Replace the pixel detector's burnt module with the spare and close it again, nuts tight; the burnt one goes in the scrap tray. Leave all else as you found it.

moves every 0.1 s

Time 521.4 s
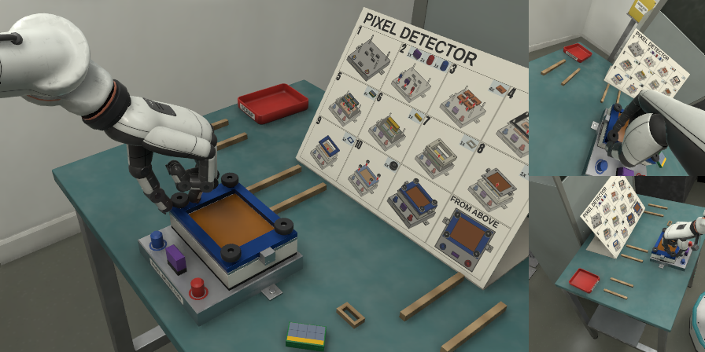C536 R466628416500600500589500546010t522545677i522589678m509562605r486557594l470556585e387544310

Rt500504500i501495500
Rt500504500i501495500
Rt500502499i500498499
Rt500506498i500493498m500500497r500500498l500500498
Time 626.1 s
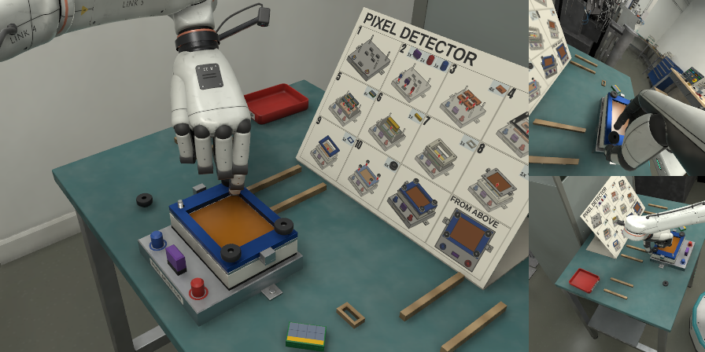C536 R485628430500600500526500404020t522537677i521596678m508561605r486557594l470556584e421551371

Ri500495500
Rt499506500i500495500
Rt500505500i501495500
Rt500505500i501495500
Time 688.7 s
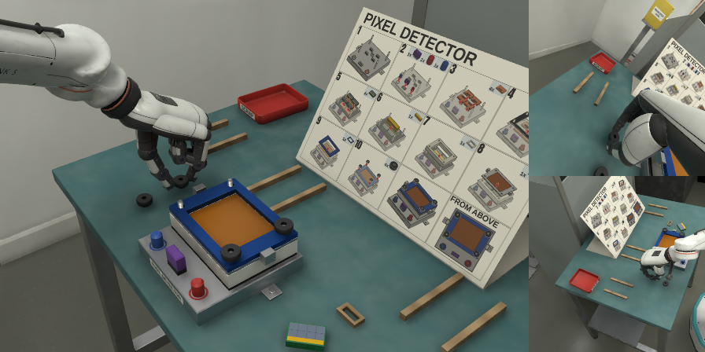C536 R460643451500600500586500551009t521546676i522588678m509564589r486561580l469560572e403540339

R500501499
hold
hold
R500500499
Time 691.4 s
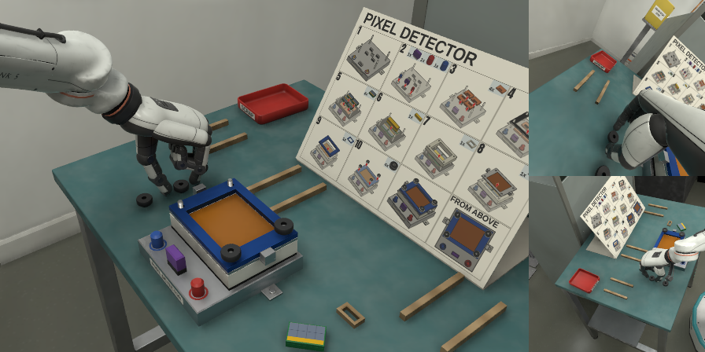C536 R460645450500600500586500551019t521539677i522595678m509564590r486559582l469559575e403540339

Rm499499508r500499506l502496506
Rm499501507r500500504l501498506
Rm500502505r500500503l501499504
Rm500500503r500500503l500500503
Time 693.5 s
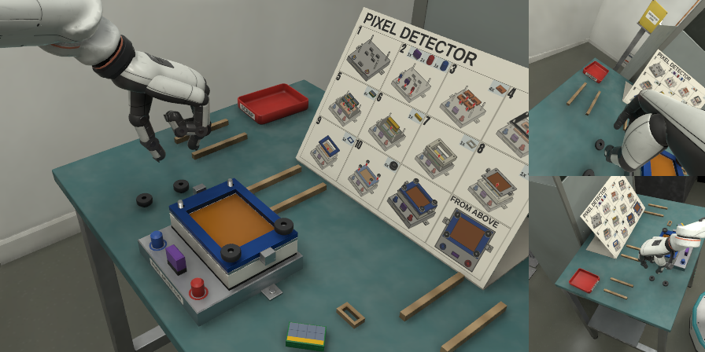C536 R461626450500600500588500547022t521536677i522598678m509561606r486557594l470556584e401540334

R504481495500514500500
R507483492499516500500
R510488488499517500500
R513493484499517500500
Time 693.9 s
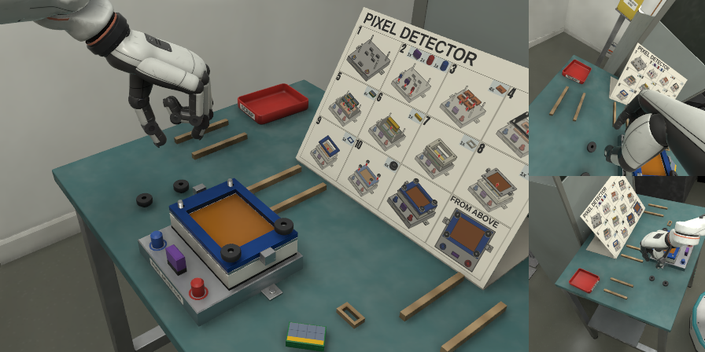C536 R464618447500600500597500526022t521536677i522598678m509561606r486557594l470556584e401540335

R515497482499518500500
R516499483499518500500
R517501483499518500500
R517501483499519500500
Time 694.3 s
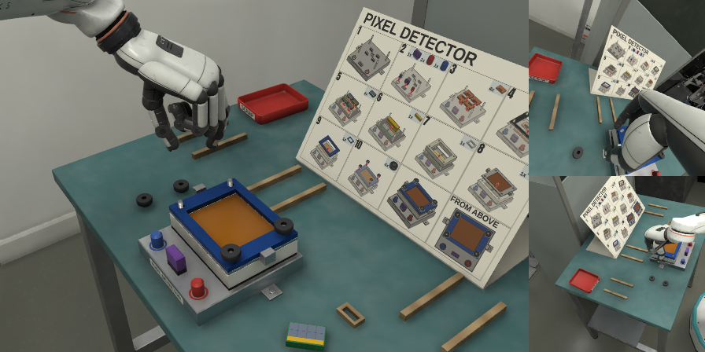C536 R470618441499600501600501502022t521536677i522598678m509561606r486557594l470556584e402540338

R517500483499519500500
R517500482499519500500
R518501482499519499500
R517501482499519499500
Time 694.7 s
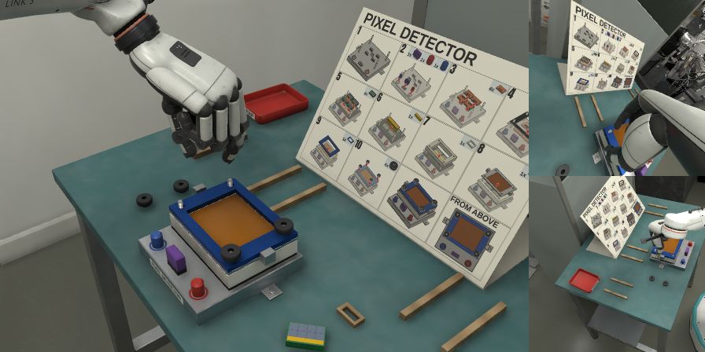C536 R478618432499600501595501470022t521536677i522598678m509561606r486557594l470556584e404540342

R517500481499518500500
R516500480499518500500
R515500480499519500500
R515499481499519500500
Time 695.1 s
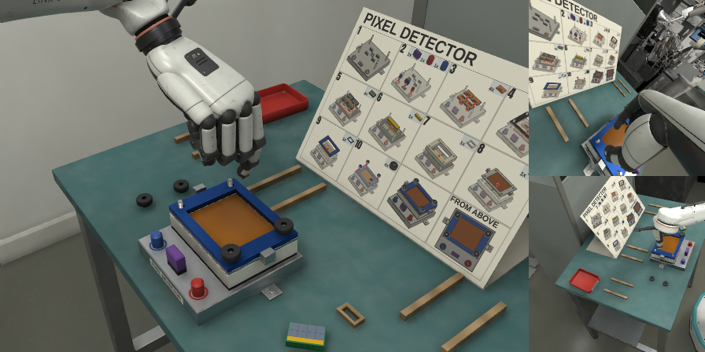C536 R484618425499600501585501448022t521536677i522598678m509561606r486557594l470556584e407541346

R515499483499518500500
R514500483499518500500
R514501484499517500500
R515502483499517500500
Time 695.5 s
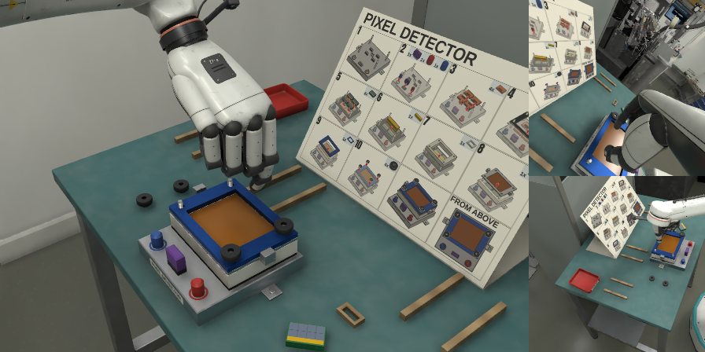C536 R490617418499600501567501426022t521536677i522598678m509561606r486557594l470556584e412542351

R515502484499516500500
R515501484499516500500
R514500484499515500500
R514500485499515500500
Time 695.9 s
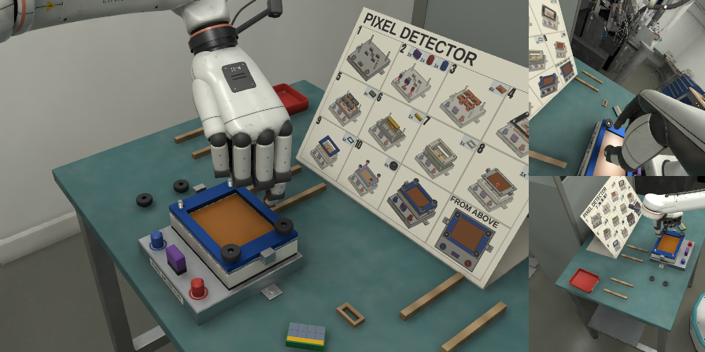C536 R498618410500600501545501410022t521536677i522598678m509561606r486557594l470556584e417544355

R513500486499514500500
R512501486500512500500
R511502487500508500500
R509503489500504500500
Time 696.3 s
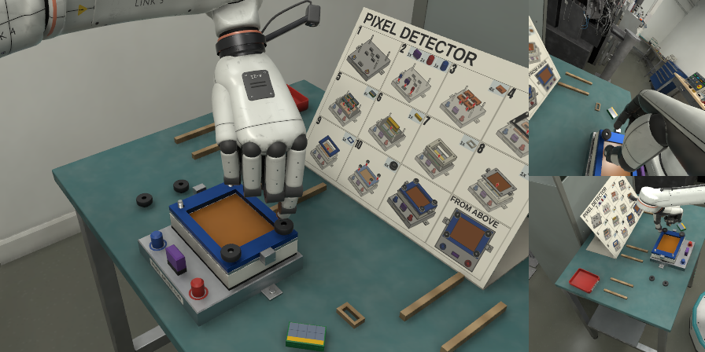C536 R504619405500600501528501404022t521536677i522598678m509561606r486557594l470556584e422546357

R506506491
R504509493
R501510496
R500509498
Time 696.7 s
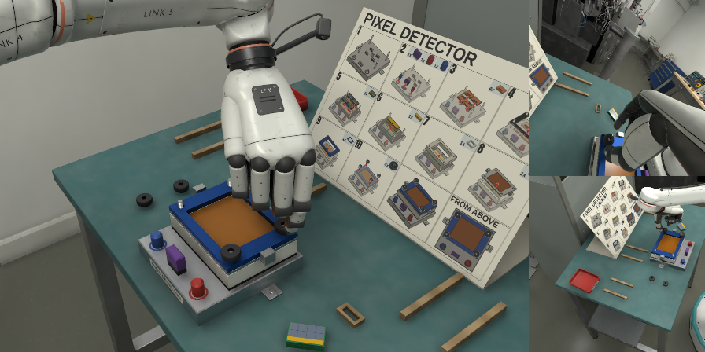C536 R506623402499600501527501404022t521536677i522598678m509561606r486557594l470556584e422546356

R499508499
R499506499
R499503499
hold
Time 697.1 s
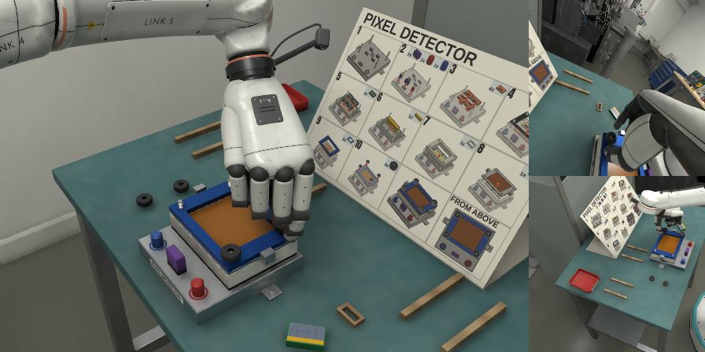C536 R505626402499600501527501404022t521536677i522598678m509561606r486557594l470556584e423546357

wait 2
R500500499
R500501499
R500502499
R501502499
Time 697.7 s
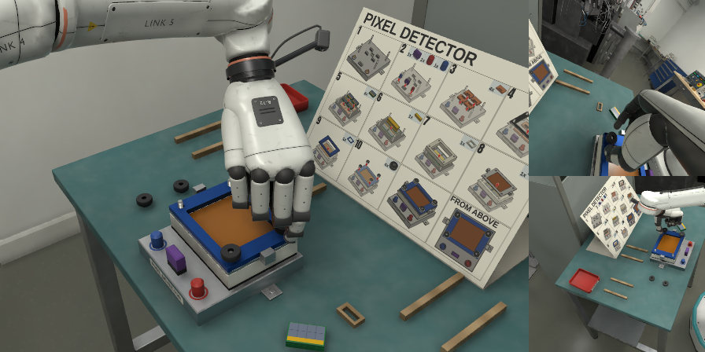C536 R506626402500600501527501404022t521536677i522598678m509561606r486557594l470556584e423546357

R501502499
R501502499
hold
R500501499
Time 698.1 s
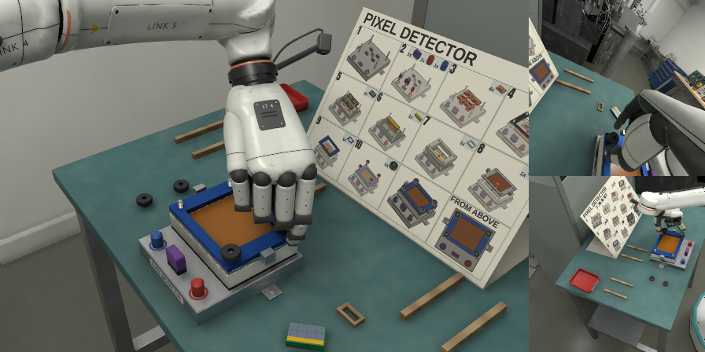C536 R506627402500600501527501404022t521536677i522598678m509561606r486557594l470556584e423546357

R500500498
R500500498
R500500499
hold
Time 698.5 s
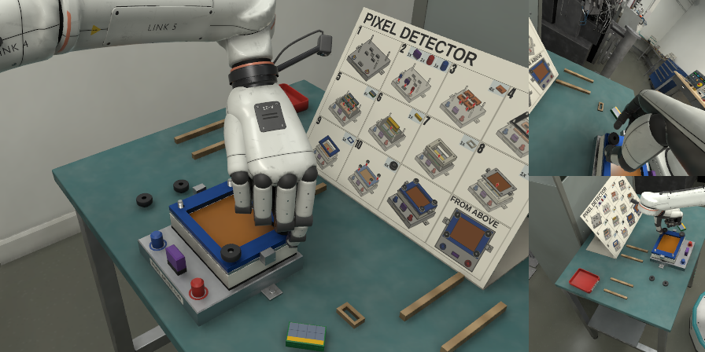C536 R506628401500600501527501404022t521536677i522598678m509561606r486557594l470556584e423546357

R500500500
hold
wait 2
R498499499
R497499499t500503500i499497500
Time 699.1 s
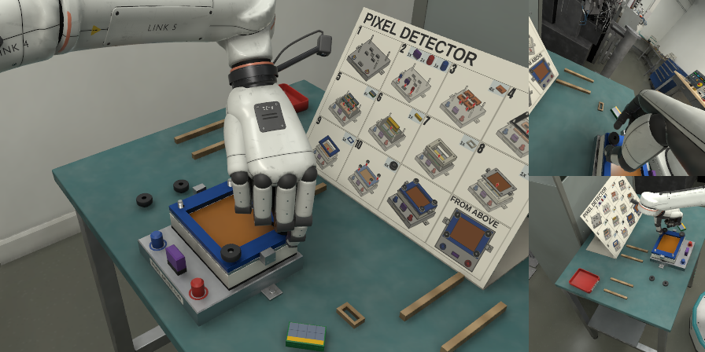C536 R506628402500600501527501404022t521536677i522597678m509562606r486557594l470556585e423546357

R497499499t500505500i499495500
Ri500495500
Rt500504500i501494500
R500500499t500504500i501495500
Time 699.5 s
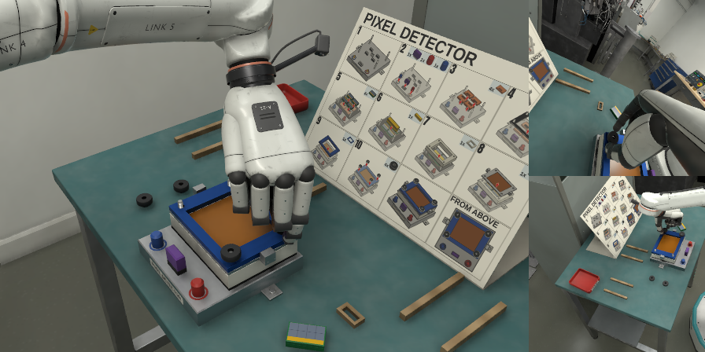C536 R506628402500600501527501404013t521542677i522590678m509562606r486557594l470556585e423546357

Rt500504500i500495500
Rt500504500i500495500
Rt500500499i500498500
Rt500506498i501494498m500500498r500500499l500500499
Rt501513497i502488496m500500495r500500496l500500496
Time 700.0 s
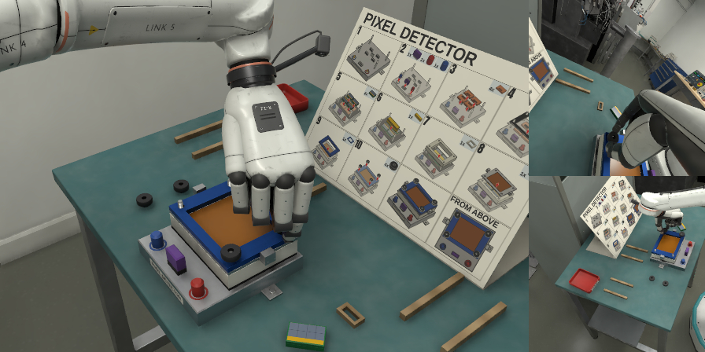C536 R506628401500600501527501404010t521543676i522587678m509562605r486557594l470556584e423546357

R499499499500499500500t502518495i503484494r500500496l501501496
R499500499500494500500m500500495r500500496l501501496
R500500499500488500500t501518495i502484495m500500495r500500496l501501497
R500500499499485500500r500500496l500501497
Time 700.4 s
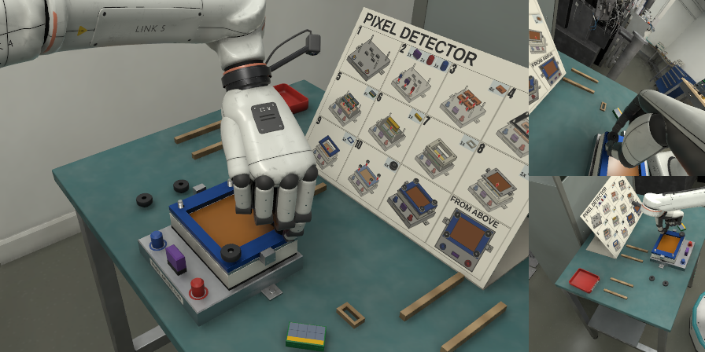C536 R506628402499600501538501408008t522545676i522586678m509562598r486557587l470557578e421545355

R500500498500485500500t500517495m500500496r500501496l500501497
R499500498500485500500m500500496r500501496l500501497
R499500498500485499500
R499500499500486499500m500500496r500501496l500501497
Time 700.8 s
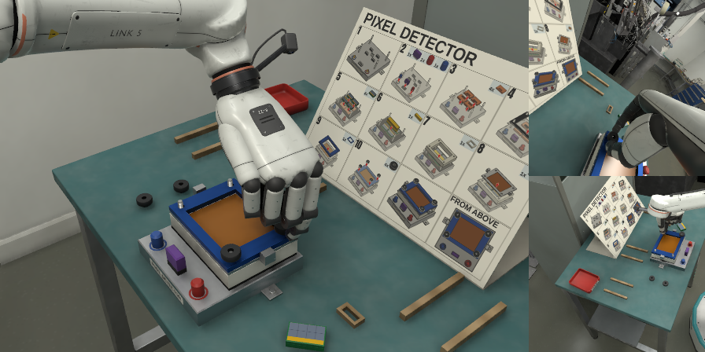C536 R506628402499600500556501417008t522544676i522586678m509562594r486558583l470558575e416543350

R499500498500485500500
R500500498500480500500m500501497r499501498
R500500498500475499500m500502498r499502498l500501499
R499500498500472499500
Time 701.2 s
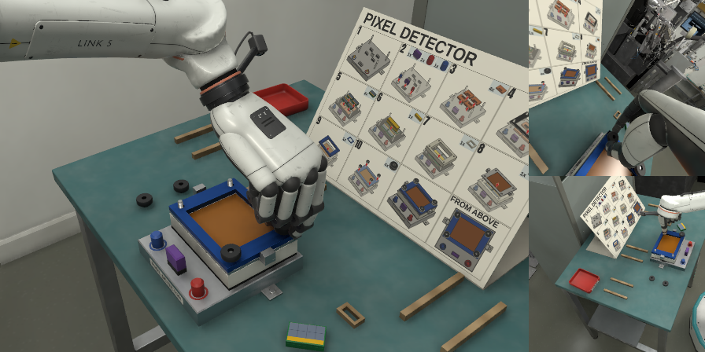C536 R506628402499600500581501442009t523544676i522586678m510564590r486560580l469560572e410541343

R499499498501472500500
R499499498501472500500
R499500498501473499500
R499500498501473499500
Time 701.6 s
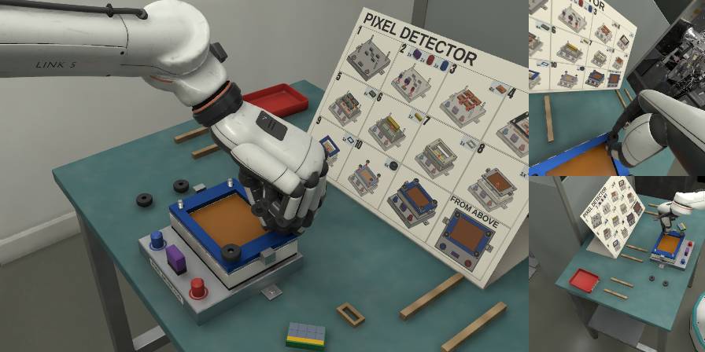C536 R506628402499600499597501476009t523545676i522586678m510564589r486560579l469560572e402540334

R499500498501473500500
R499500498501473500500
R499500498501472499500
R499500498501474500500
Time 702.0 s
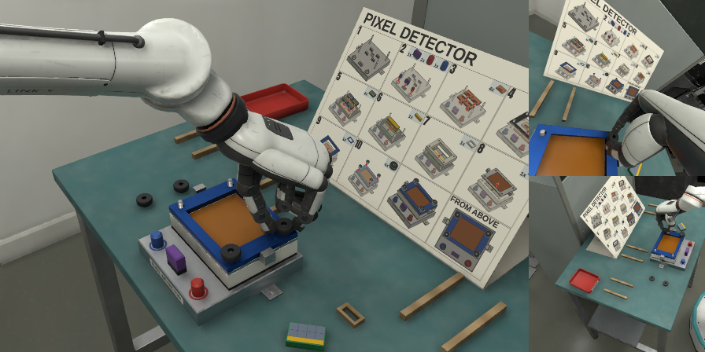C536 R506628402499600499598501518009t523545676i522586678m510564589r486560579l469560572e396540328

R499500498501477500500t499516495i503483494r500501500
R499500498501478500500
R499500498501479500500
R500500498501479501500
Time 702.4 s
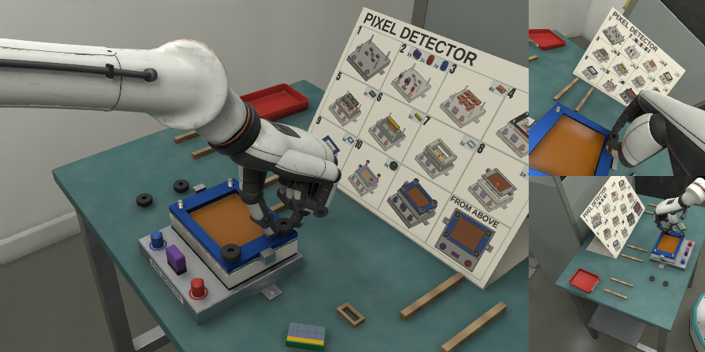C536 R505628402500600498584501554008t522546676i522587678m510564589r486561580l469560572e394540328

R500500498501478501500
R499499498501478500500
R499499498501477500500
R500499498501476501500
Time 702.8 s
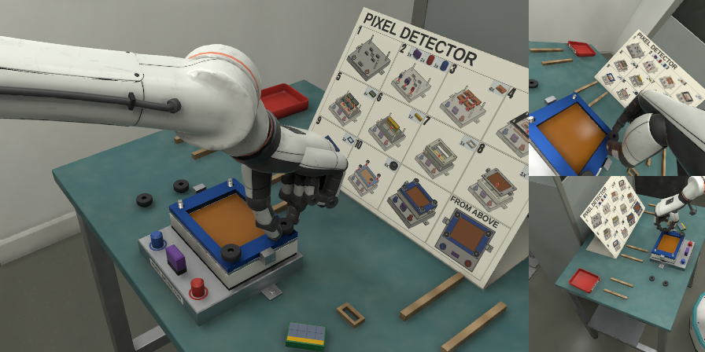C536 R505628402501600498565501576008t522546676i522587678m510564589r486561580l469560572e397540330

R500499498501474501500t499514496
R500499498501473501500
R500499498501472501500
R500499498500472502500
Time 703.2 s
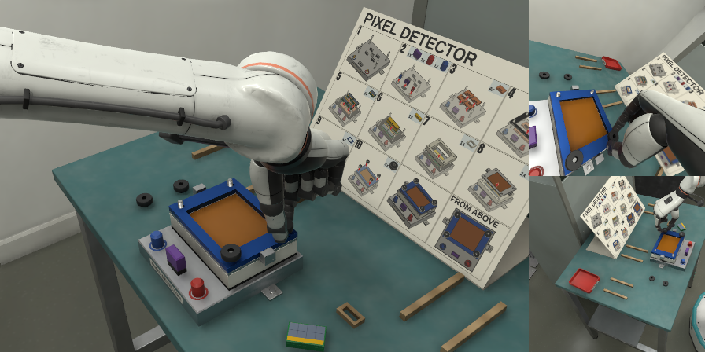C536 R505628402501600500523500597008t521546676i522588678m510564589r486561580l469560572e406540334

R500499498500473502500
R500500498500473501500
R500500497500472501500
R500499498500472502500
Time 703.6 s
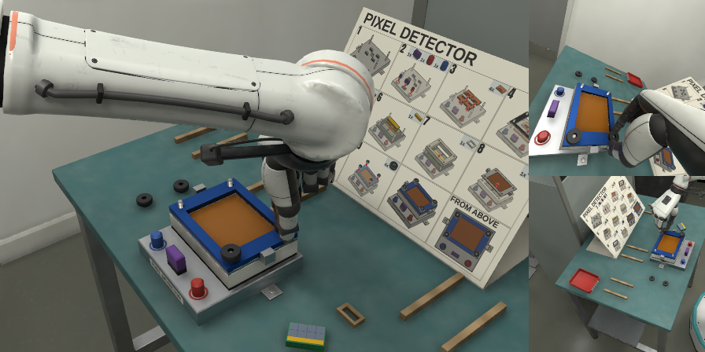C536 R505628402501600500482500598008t520547676i522588678m510564589r486561580l469560572e418542338

R500499498499475502500
R500499498499481501500
R500500498499487501500
hold
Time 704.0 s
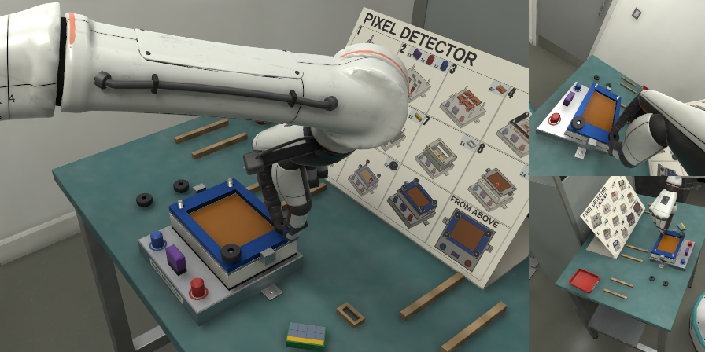C536 R505628402501600500457500590008t520546676i522588678m510564589r486561580l469560572e427544341

hold
R499499499500500500500
hold
Rt502514496i503481494
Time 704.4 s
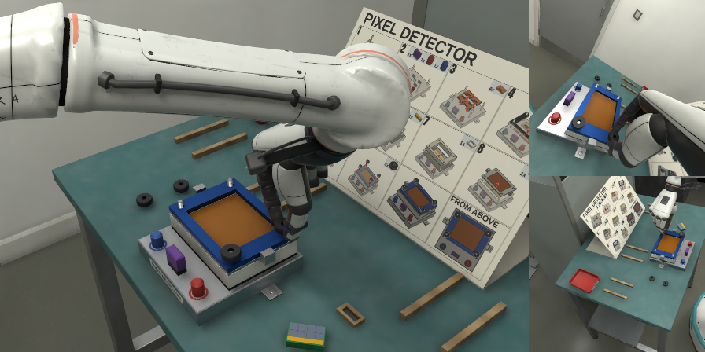C536 R505628402501600500457500590008t520546676i522587678m510564589r486561580l469560572e428545341

hold
Rt502511497i502485495
Rt501505499i501493498
Rt500499500i500501500
Ri500501500
Rt500498500i500501500
Rt500498500i500501500
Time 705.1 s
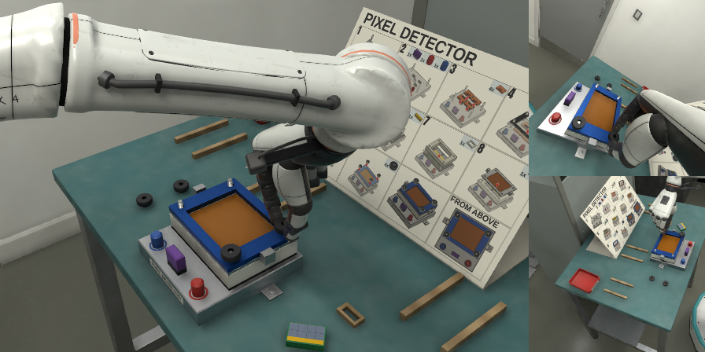C536 R505628401500600500457500590009t520546675i522588678m510564589r486561579l469560572e428545341

Rt500496500i500503500
Rt501493501i500508500m500498507r500497504l500498505
Rm499499508r500498505l500498504
Rt501495501m499500508r500498509l501497508
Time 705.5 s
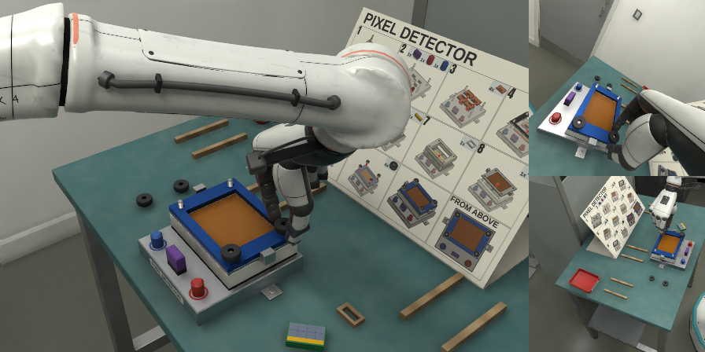C536 R505628401500600500457500590018t520539676i522595678m509563595r486559583l469558576e428545341

Rm500500508r500499508l501498508
R500500499500507500500m500498506r500499507
R500500499500518501500i499500500m500499505r500499504l500499503
R499500499500529500500
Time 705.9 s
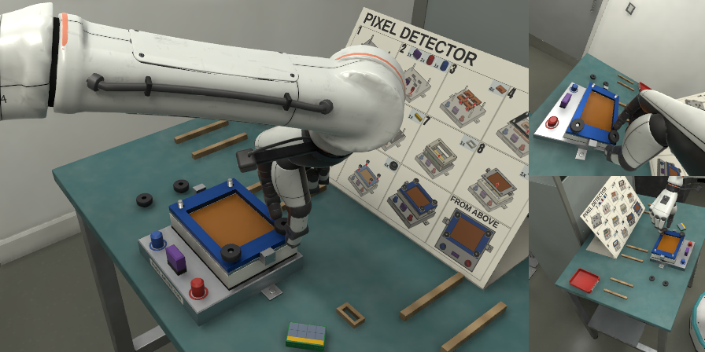C536 R505628401500600500464500593021t521537677i522597678m509562603r486558592l470556584e425544340

R499501499500538499500r500500501
R499501499500541499500m500500501r500500501
R499501500500537499500
R499500500500534498500
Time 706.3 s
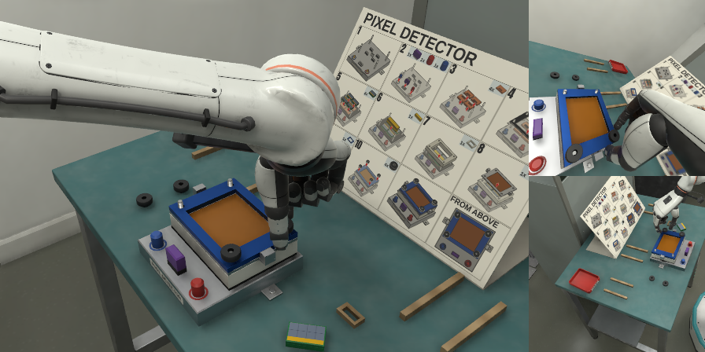C536 R505628401498600499519501598021t521537677i521597678m509562605r486557594l470555584e409540335

R499498500500531498500
R499498500500527498500
R499500500499524498500
R498500500500523499500t503500500
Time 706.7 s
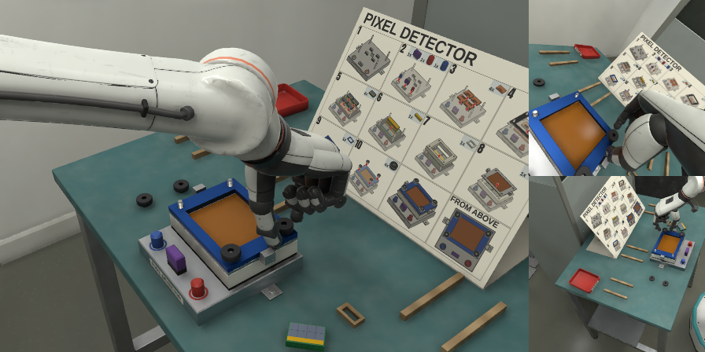C536 R505628401498600499563502578022t518536677i522598678m509561605r486557594l470555584e398540331

R498500501500522499500
R499501500499521499500
R499501501499522499500t502500500
R499501500500521499500t502500500
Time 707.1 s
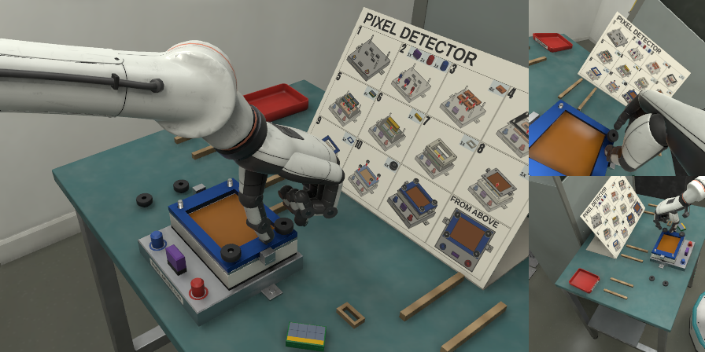C536 R505628401498600500585502552021t520536677i521597678m509561605r486557594l470555584e394540328

R499501500500521499500
R499501500499523499500
R499501501499524499500
R500501501499525499500
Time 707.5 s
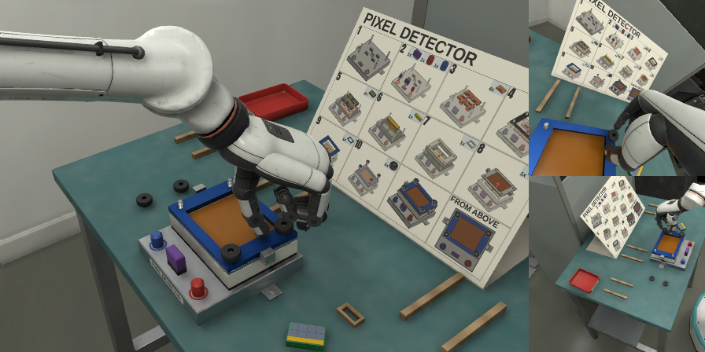C536 R505628402498600501598501520021t521537676i521597678m509561605r486557594l470555584e394540328

R501501500499527499500
R500501499499535500500t501499500
R500500500498542501500
R501500501498546500500
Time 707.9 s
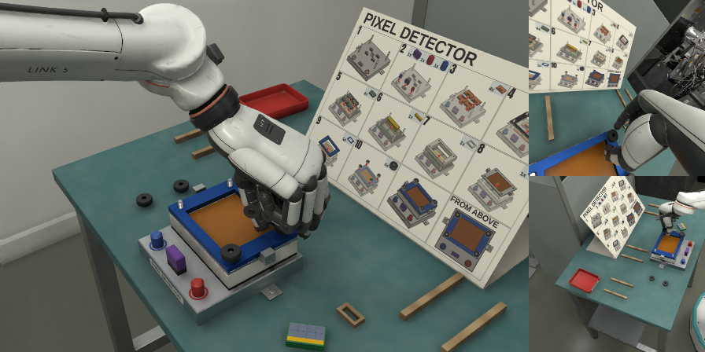C536 R505628401499600502595502468022t522536676i521597678m509561605r486557594l470555584e402540334

R501500500498547500500t499500500
R500500500498548501500
R500501500499547502500
R500502500499537502500
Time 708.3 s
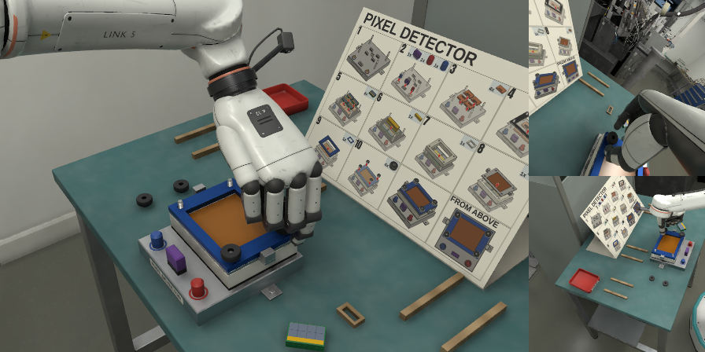C536 R506628401500600502550501413022t521536676i521597678m509561605r486557594l470555584e416543350

R500502500498527501500
R500501500499514501500
hold
R499502499499501501500t501504500i500495500
